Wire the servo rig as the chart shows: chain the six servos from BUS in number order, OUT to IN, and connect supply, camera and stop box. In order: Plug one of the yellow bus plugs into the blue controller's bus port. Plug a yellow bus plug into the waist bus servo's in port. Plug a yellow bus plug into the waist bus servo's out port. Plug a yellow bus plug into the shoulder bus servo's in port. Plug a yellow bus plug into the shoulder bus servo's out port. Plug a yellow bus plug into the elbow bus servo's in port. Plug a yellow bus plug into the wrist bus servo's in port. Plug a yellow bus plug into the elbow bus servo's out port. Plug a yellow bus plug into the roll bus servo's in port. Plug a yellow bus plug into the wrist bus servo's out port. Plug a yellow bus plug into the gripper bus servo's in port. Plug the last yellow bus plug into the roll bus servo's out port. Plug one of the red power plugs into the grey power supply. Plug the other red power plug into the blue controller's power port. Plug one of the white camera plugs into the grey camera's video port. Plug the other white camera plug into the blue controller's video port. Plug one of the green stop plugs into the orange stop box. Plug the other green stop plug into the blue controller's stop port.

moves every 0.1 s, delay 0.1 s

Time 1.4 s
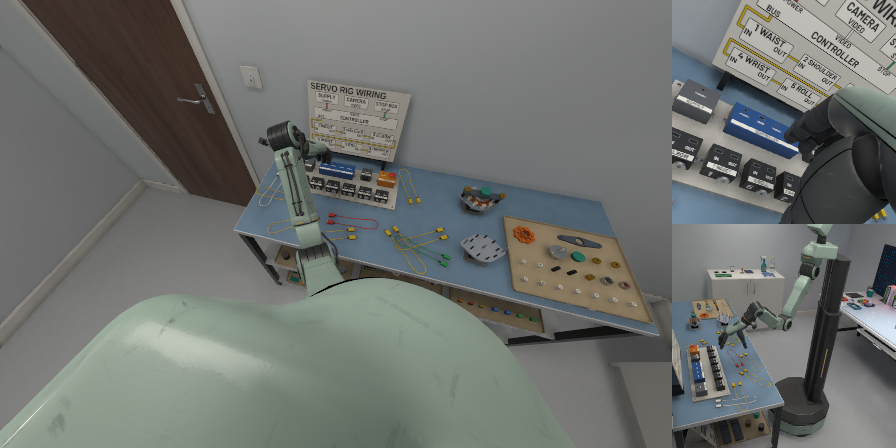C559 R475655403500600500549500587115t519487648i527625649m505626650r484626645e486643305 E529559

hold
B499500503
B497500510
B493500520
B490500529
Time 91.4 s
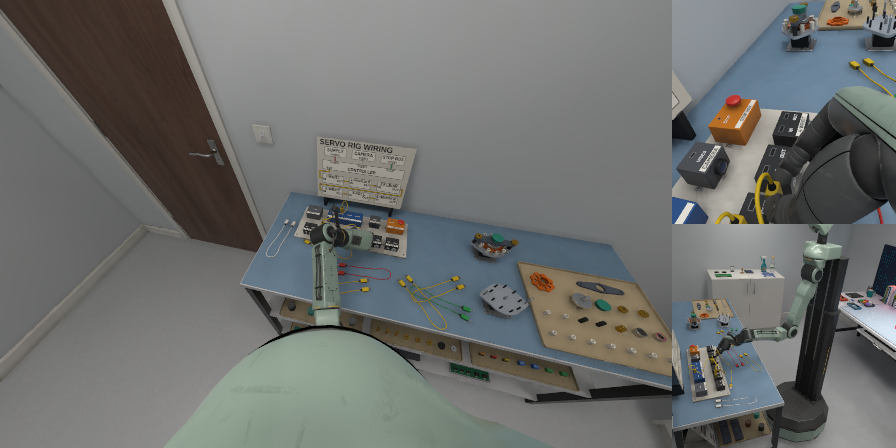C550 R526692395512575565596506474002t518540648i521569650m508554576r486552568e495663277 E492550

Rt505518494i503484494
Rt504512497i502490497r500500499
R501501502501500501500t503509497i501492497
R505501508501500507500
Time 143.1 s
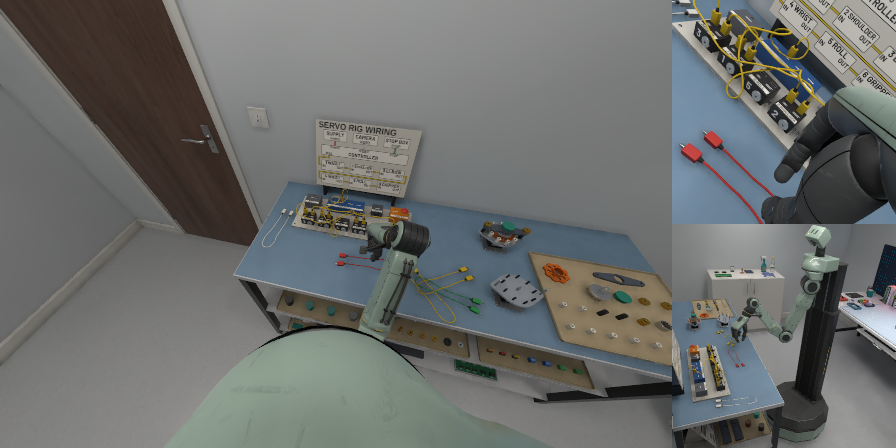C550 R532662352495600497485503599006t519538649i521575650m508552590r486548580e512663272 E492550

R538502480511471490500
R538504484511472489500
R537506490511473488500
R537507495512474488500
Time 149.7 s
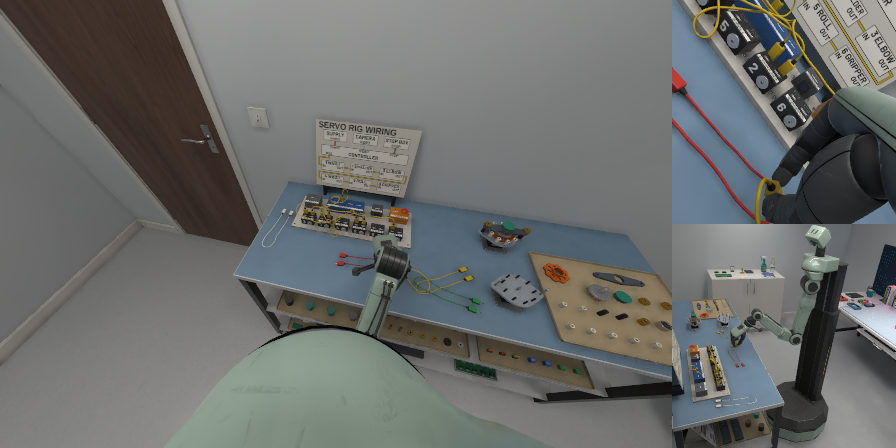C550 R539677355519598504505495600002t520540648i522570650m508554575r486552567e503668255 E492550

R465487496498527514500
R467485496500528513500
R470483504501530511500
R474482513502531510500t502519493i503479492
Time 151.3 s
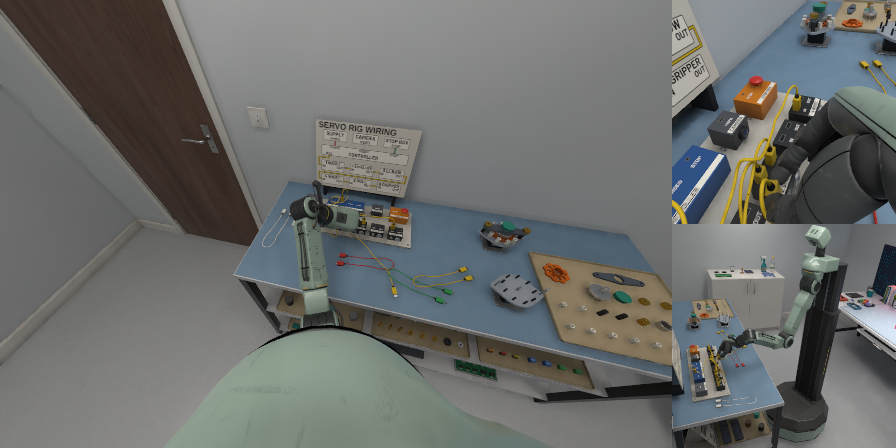C550 R510669400509579560598505479002t519541648i524570651m508554575r486552567e489657289 E492550

R493515512509509501500
R496508505
R499502501t502517495i501480493
Rt501511497i500486495
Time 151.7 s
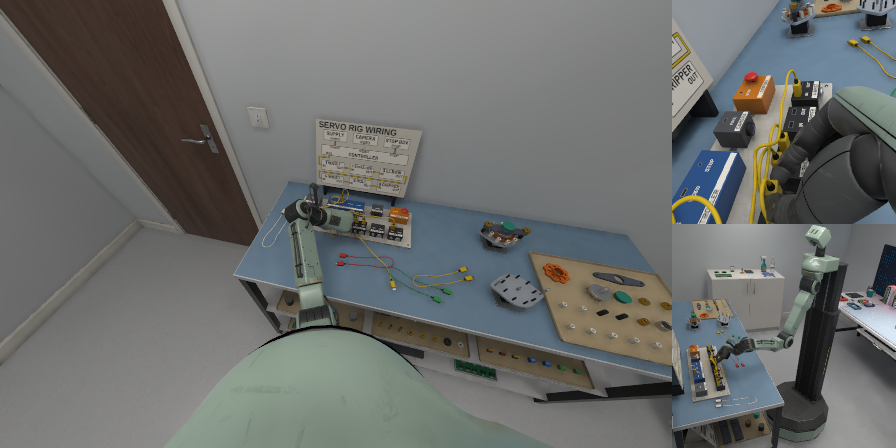C550 R508673405516572567595509469002t519541648i524570651m508554575r486552567e486655292 E492550

Rt501507499i499490497
Rt501508498i500489496
R500500500501500500500
Ri502489497
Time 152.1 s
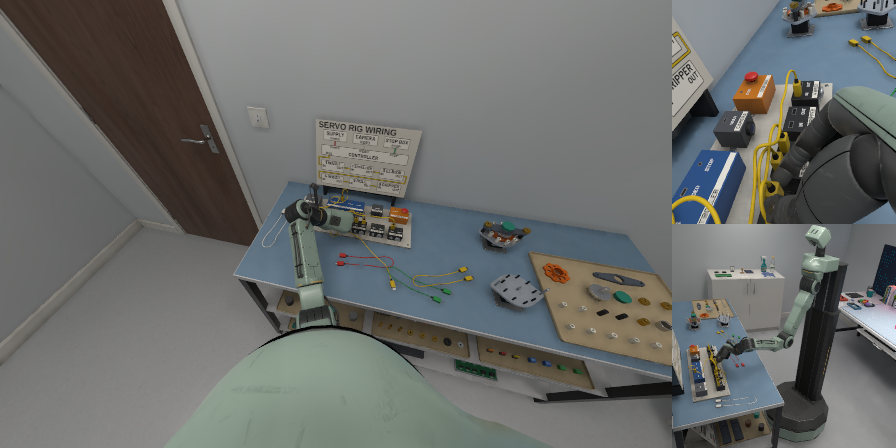C550 R508674405515572567595509469003t519539648i521570650m508554575r486552567e486655292 E492550

R500500499500500500500
hold
R500500500
hold
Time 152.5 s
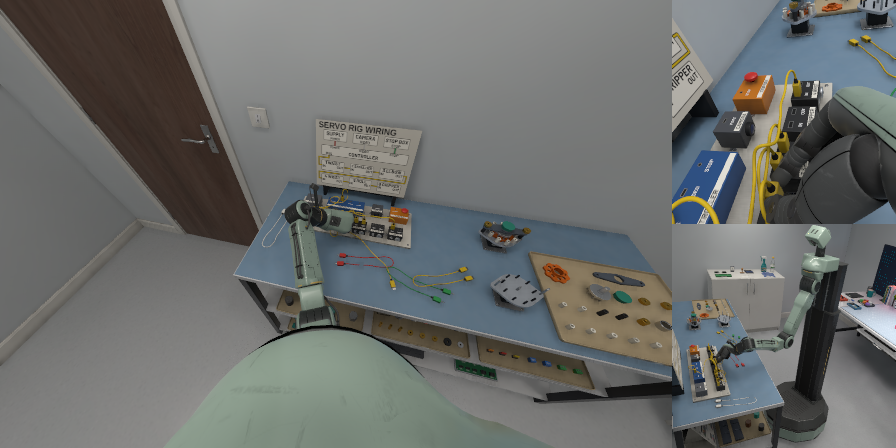C550 R508674405515572568595509469003t519540648i522570651m508554575r486552567e486656291 E492550

hold
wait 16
R497500503502502506500
R494500505504504512500
R494500505504504514500t502511497i502488496
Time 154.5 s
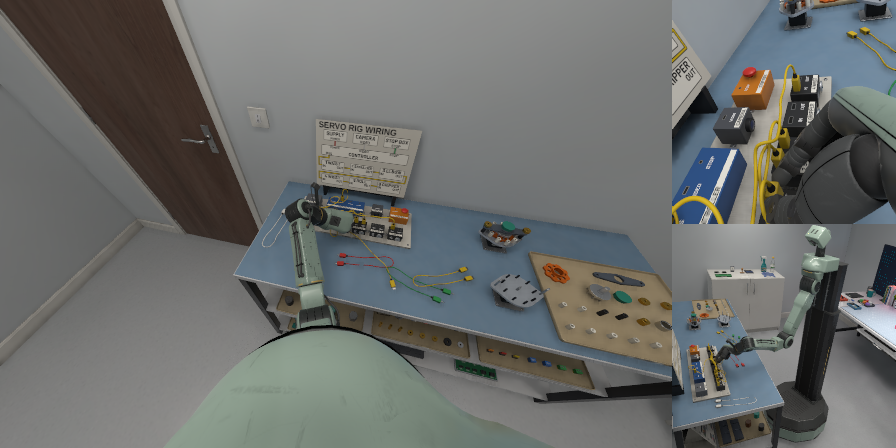C550 R507674406512571569593516467003t519540648i522570651m508554575r486552567e487655292 E492550

R495501505504504514500t501510498i501489497
R495503505504503512500
R495505504503502509500
R497506502501501505500i502488496
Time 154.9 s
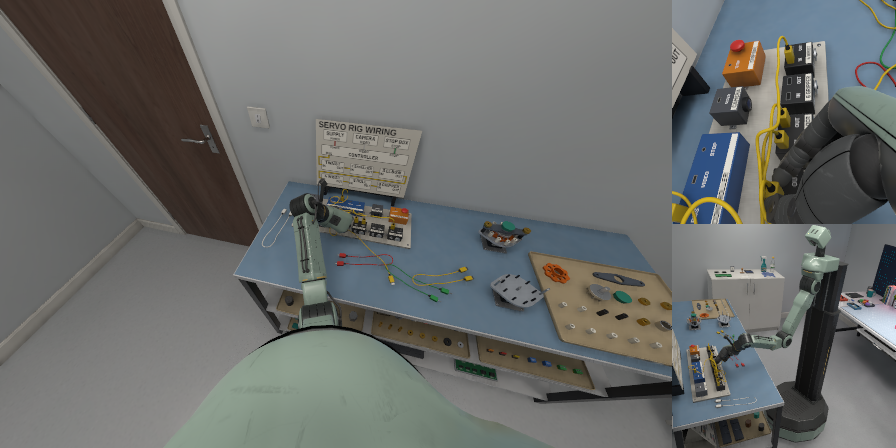C550 R504675408503568573586535464003t519540649i521570651m508554575r486552567e488654294 E492550

R499505501t502510497
R501503500
R503501499
R504501499
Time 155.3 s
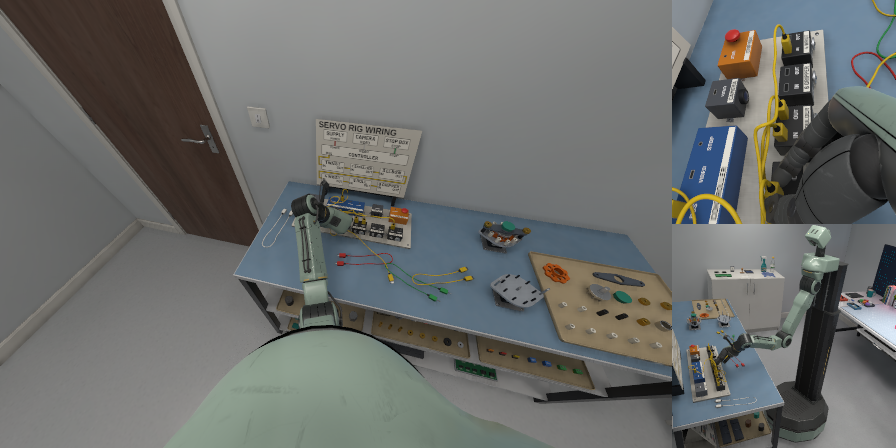C550 R504676408501568573585538463003t519540649i521570651m508554575r486552567e488654294 E492550

R503501500500500499500
R499502501499500494500
R495503501497500488500
R492503502496500486500t500513497i502487496
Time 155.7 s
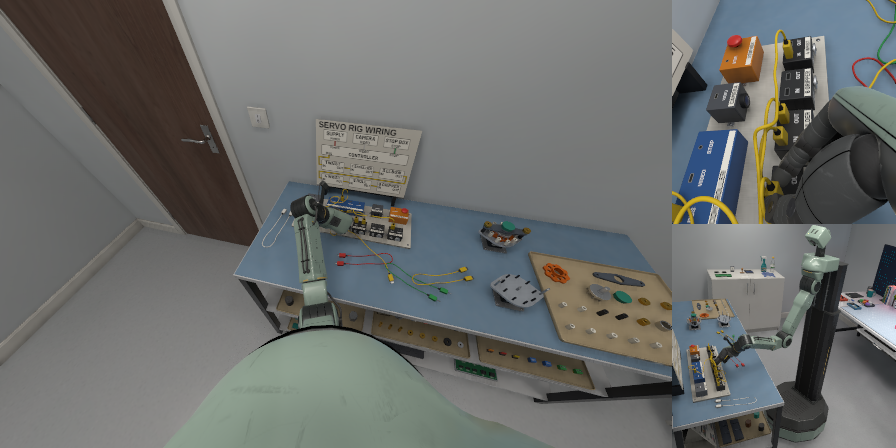C550 R504677408505569572587532463003t520540649i521569651m508554575r486552567e488654294 E492550

R491504502496500487500t501515496i503485495
R494504502498500491500t501517495i503483494
Rt501518494i503481493
Rt502520494i503479492
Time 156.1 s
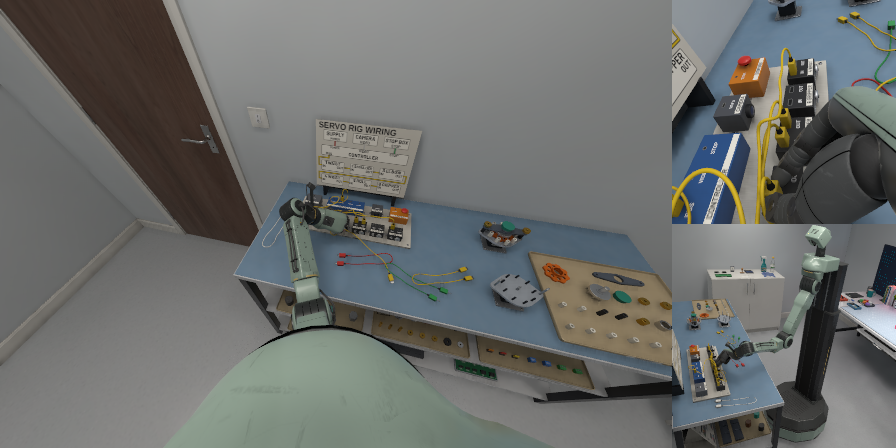C550 R502677409517570570591516462002t520540649i522569651m508554575r486552567e484653296 E492550

Ri503478492
R499503501
hold
hold
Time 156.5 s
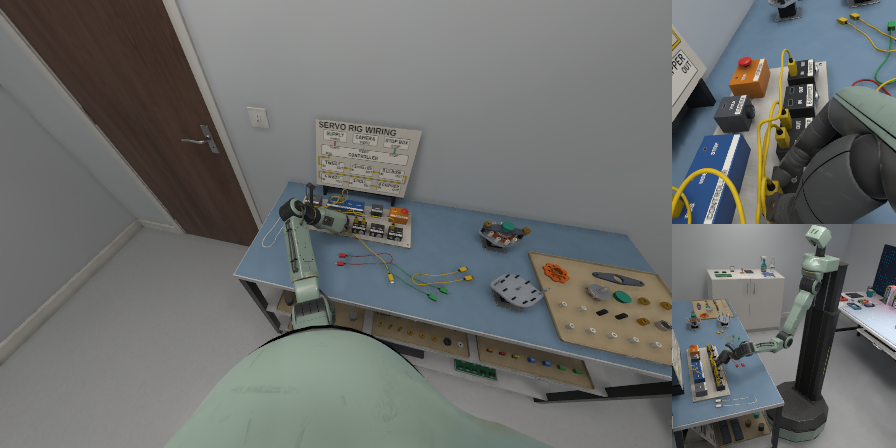C550 R502677409517570570591516462002t519540649i521569651m508554575r486552567e484653296 E492550

Rt502521493
hold
hold
hold
hold
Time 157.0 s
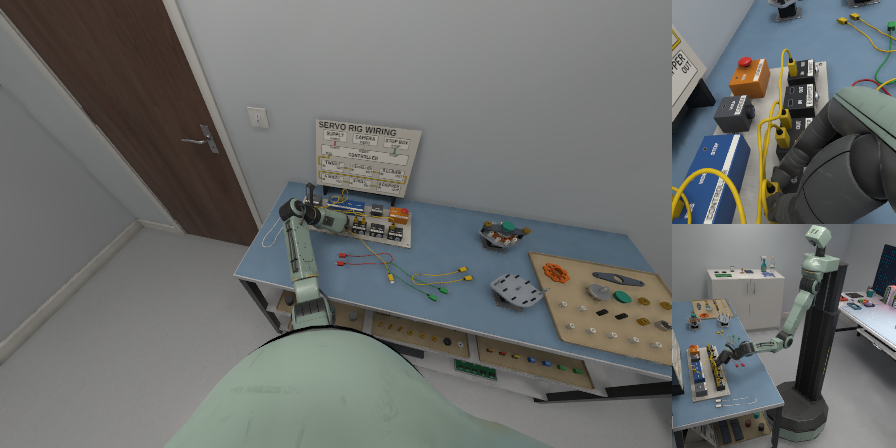C550 R502677409517570570591516462000t518541649i522568651m508554575r486552567e484653296 E492550

R499507501
R499510501t504529489i505471487m500500501
R499513501t505533486i507467484
R498514501t505534486i506467484
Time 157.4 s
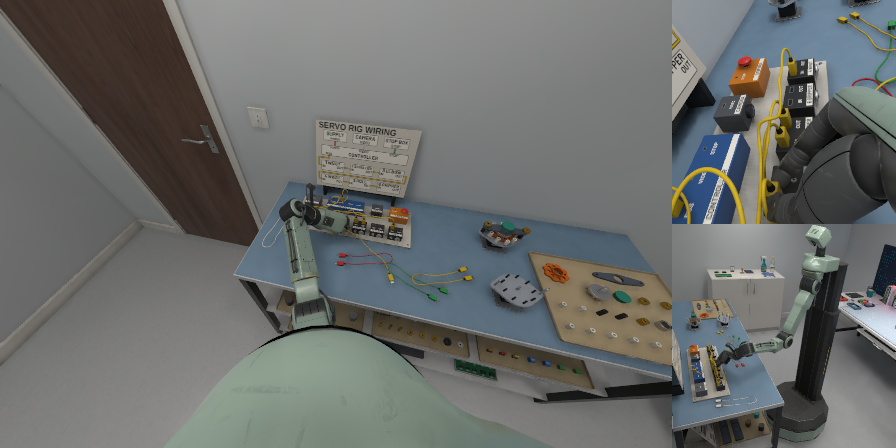C550 R502677409517569570591516462001t519541649i522568651m508554576r486552567e484653296 E492550

hold
Rm500500499
hold
hold
R500505500499500500500t504532488i505470486m500500501r500499501
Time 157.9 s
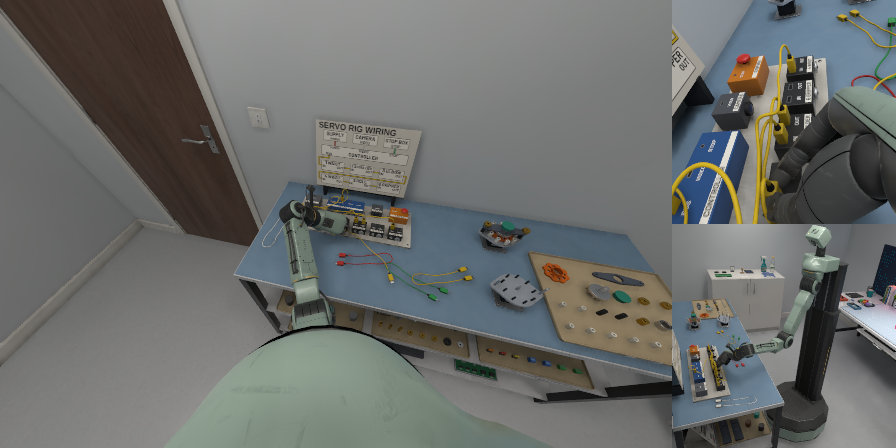C550 R502679409517569570591516462002t519540649i522568651m508554576r486552567e484653296 E492550

R500501499500500500500t502519494i502484493m500501504r500498505
R500499499t501504498i499501498m500499510r500497509
R499499498t501498500i499507500m500499508r500500508
R499496495t502498500i499507500r500499507
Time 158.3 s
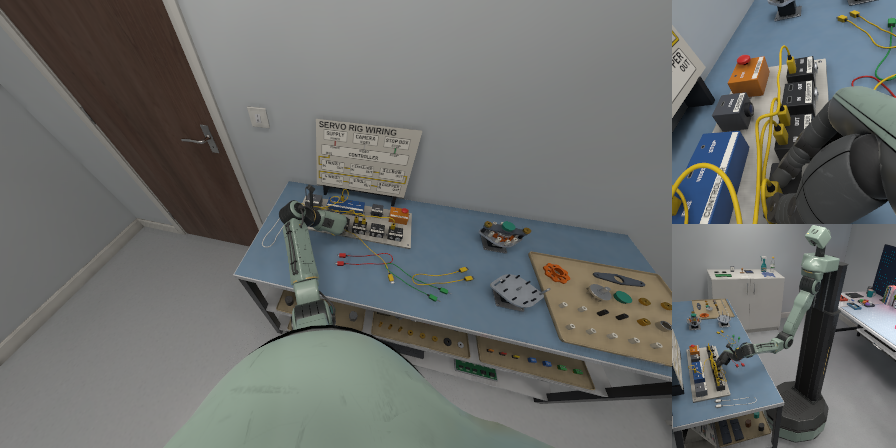C550 R502678408517569571591516462003t518540649i521569650m508554580r486550572e484653294 E492550

R498491491i499506500m500500503r500499505
R497482487t501499499i500502500
R497475482m500500503
R506474472497498500500t500499500i500499500
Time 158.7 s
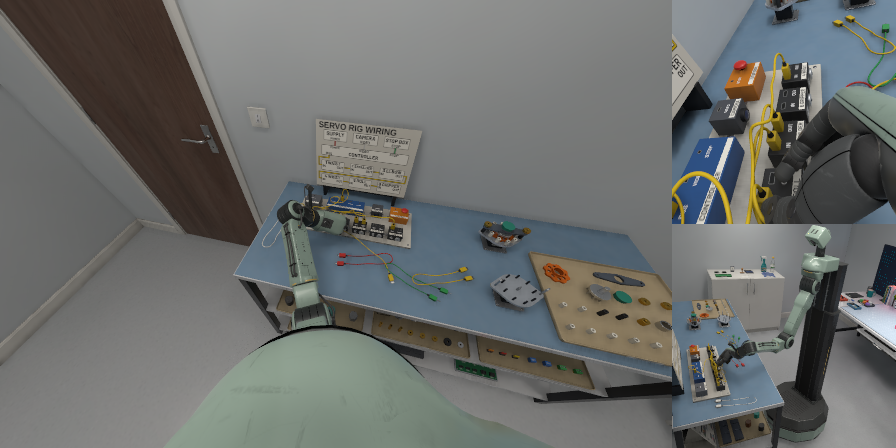C550 R501674404517569571591516462008t520538649i521576650m508553587r486549580e484655293 E492550

R517476463495495499500t500500501m500500502
R529487456493493499500
R537500452492491499500t500501500
R542507450491490499500
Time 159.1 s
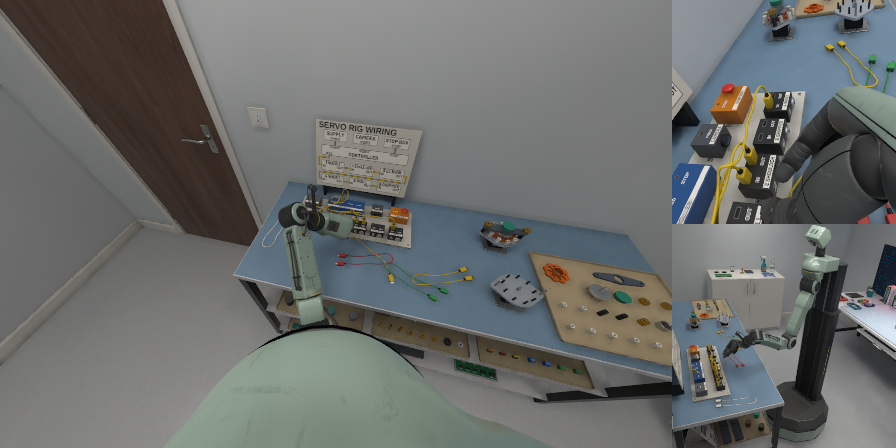C550 R508665389512573567594513468008t520537649i521575650m508553589r486548580e488660283 E492550

R542508450490489499500
R541508451489489498500
R541508452489489498500
R541508452489489498500
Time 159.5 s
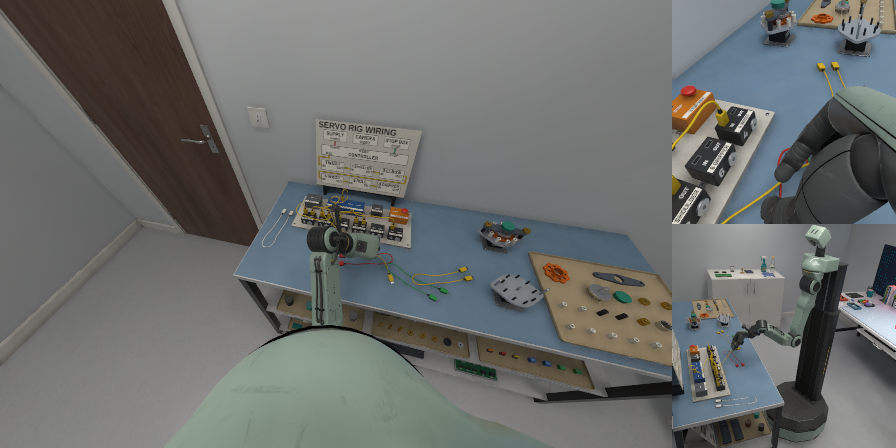C550 R526668366503583556598508483007t520538649i521575650m508553589r486548580e496667263 E492550

R540508451490489498500
R539509453491491498500
R536511457492493499500
R526517470494495499500
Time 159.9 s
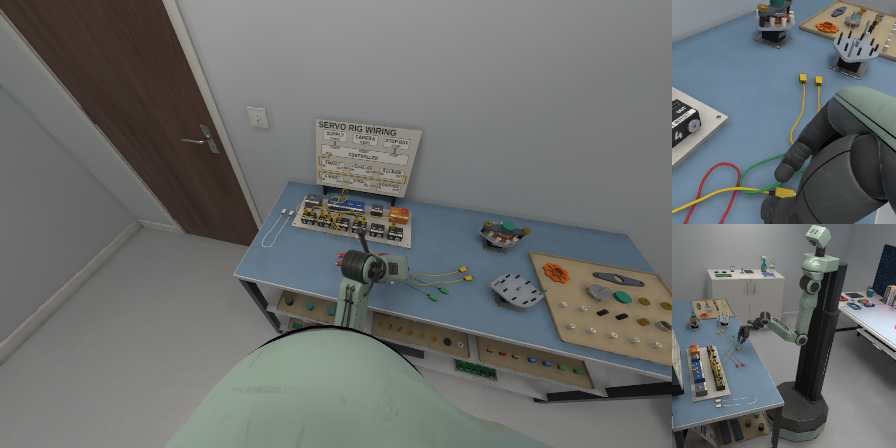C550 R543672344495590543600505499007t520538649i521575650m508553589r486548580e498669246 E492550

R516521484496497499500
R507515494
hold
hold
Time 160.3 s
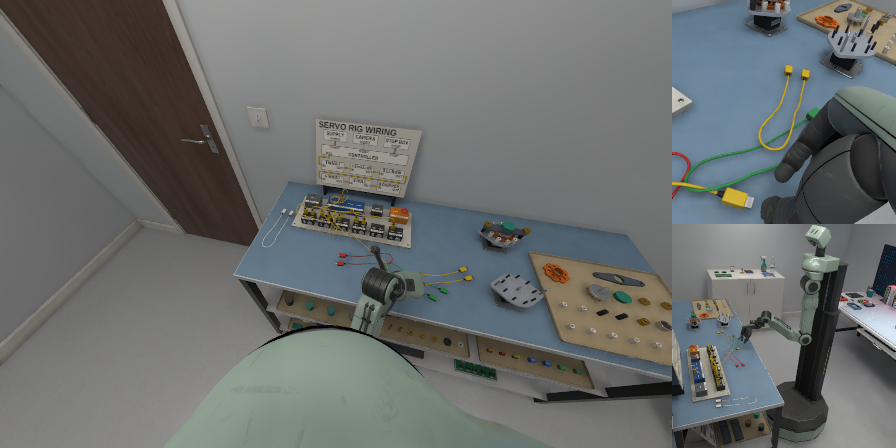C550 R551680335493593537600505505007t520538649i521575650m508553589r486549580e496669239 E492550

R500500500500500499500
hold
hold
R498505512495499499500t500498500i500501500
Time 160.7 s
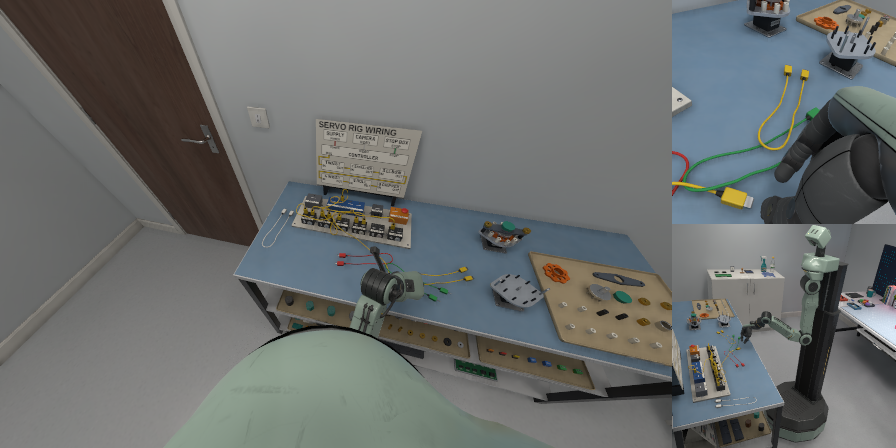C550 R551680335494593537600504505007t520538649i521575650m508553589r486548580e496669239 E492550

R497511523491498499500
R496517528489497499500
R497519526489497499500
R498518516493498499500
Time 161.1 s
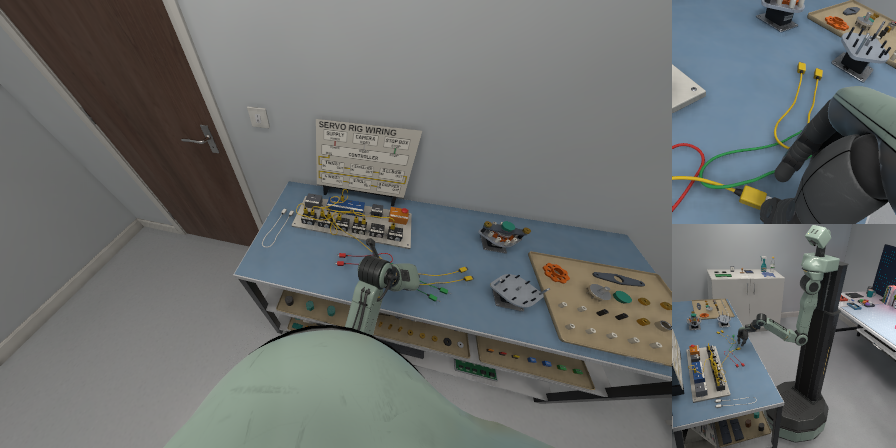C550 R550685342495596526600504507009t520536649i521576650m508553589r486549580e499669248 E492550

R499516506
R499509501
R499503500
hold
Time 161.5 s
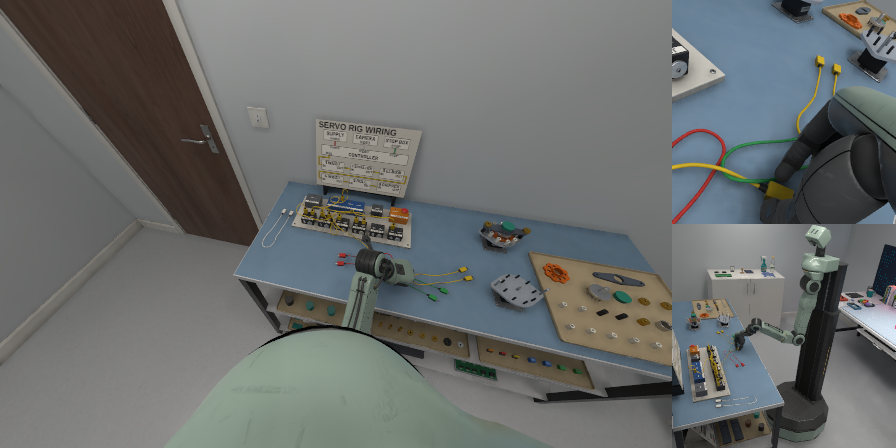C550 R550691347495598520600503509009t520536649i521576650m508553589r486549580e500668252 E492550

hold
Rt500502500i500499500
Rt500506500i501496500
hold
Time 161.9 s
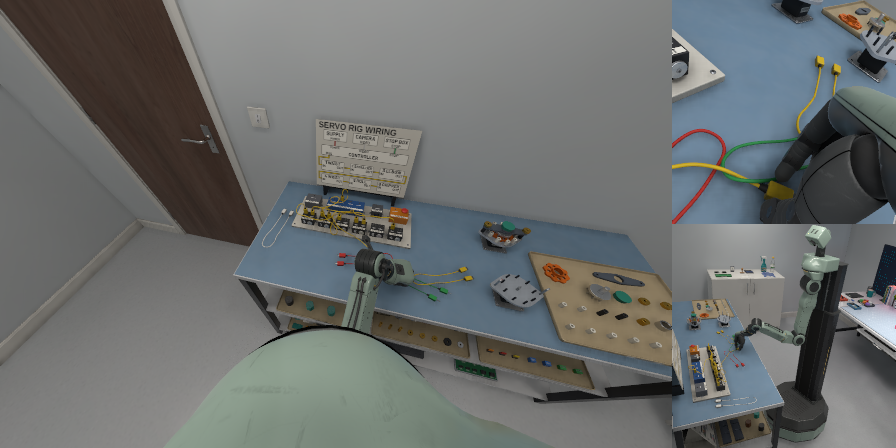C550 R550691347496598520600503509009t520536649i521576650m508553589r486548580e500668252 E492550

Rt500505500i501496500
Rt499505500i500495500
Rt499500500i500495500
Rt500503499i500496499r500500499
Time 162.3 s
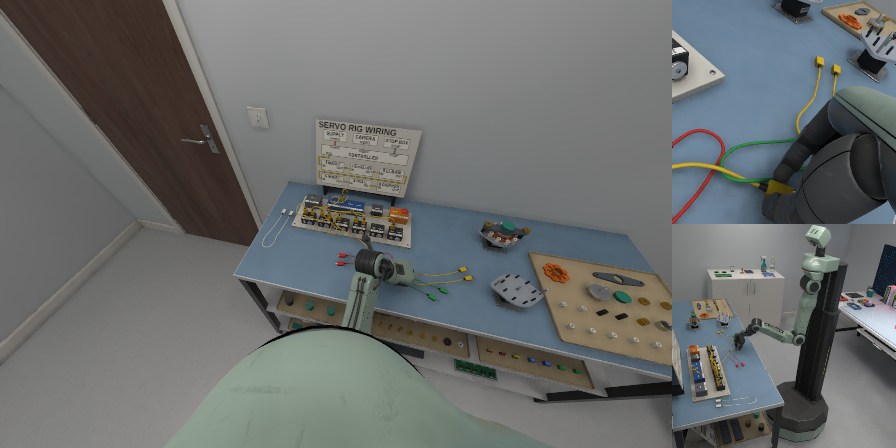C550 R550691347496598520600503509004t520541649i521574650m508553589r486548580e500668252 E492550

Rt501505499i501494499m500499498r500500498
R499503500498499501500m500499497r500500497
R499502501492496499500i501495499r500500497
R498501503486492498500t500505499m500500498
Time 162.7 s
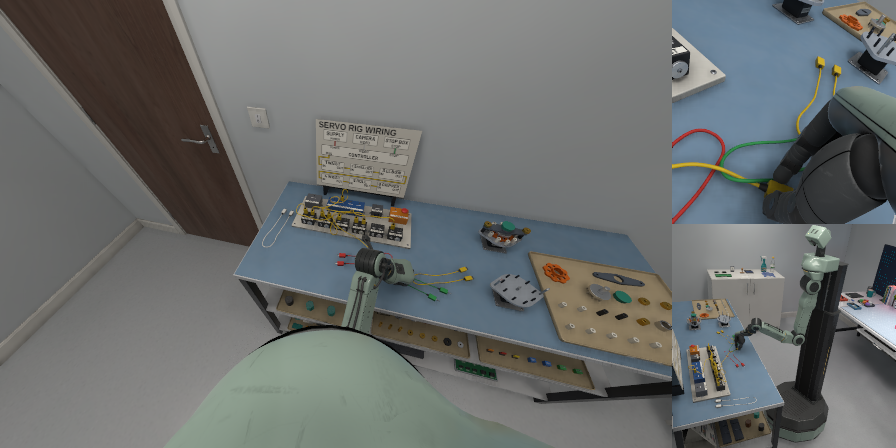C550 R550691347496598518599502510002t520542649i521573651m508552587r486549578e500668253 E492550

R497501505480488496500i501494498r500500498
R497502506476485493500
R496502506474484491500
R495502505475484490500
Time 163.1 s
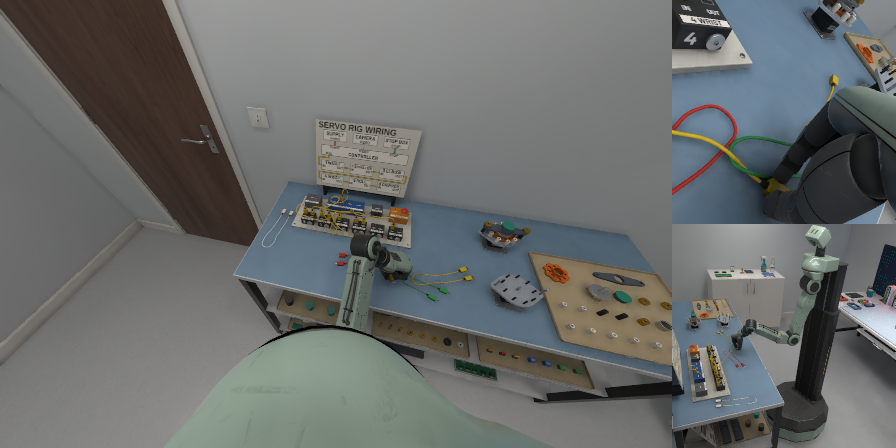C550 R549691348505599487596499528001t519542649i521573651m508552586r486549575e502667263 E492550

R495503505476484489500
R495504504476484488500
R495505503478485486500
R495505502480485486500
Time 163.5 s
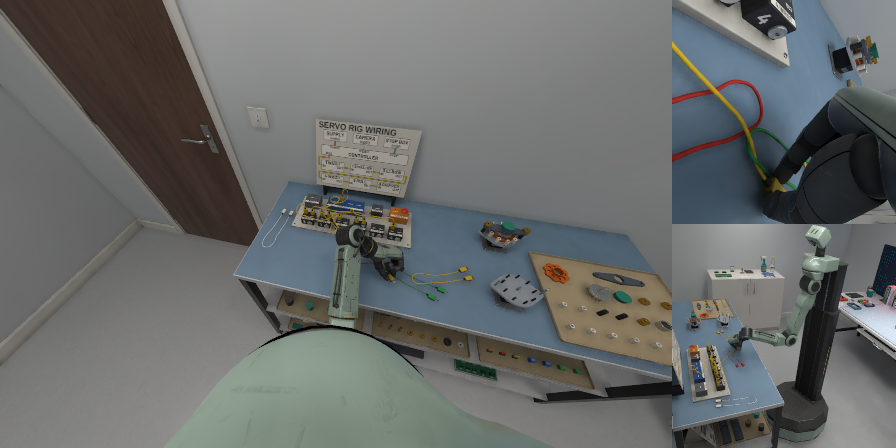C550 R548691348529585456586497551001t519542649i521573651m508552586r486549575e500664272 E492550

R495505501484487488500
R497505500489491490500
R499503499494495495500
R500502499498498499500
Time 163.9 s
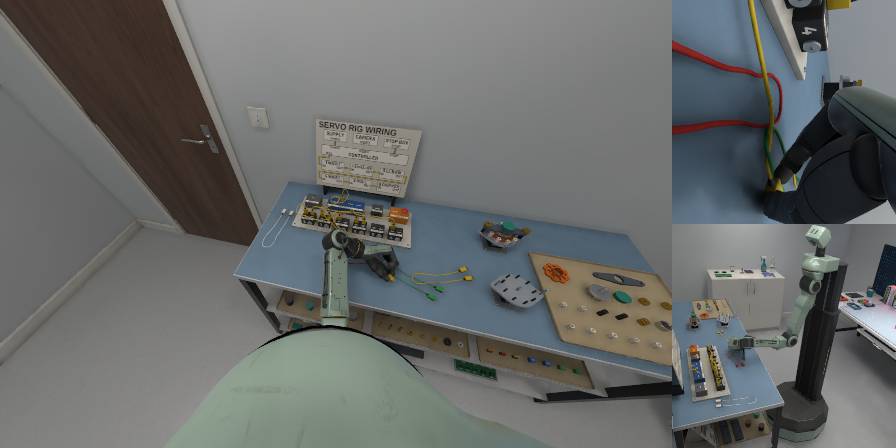C550 R548692349550567446576496565001t519542649i521573651m508552586r486549575e498664273 E492550

hold
hold
hold
Rt501510497i501490497m500500499
Rt502517495i502483495m500500497r500501498
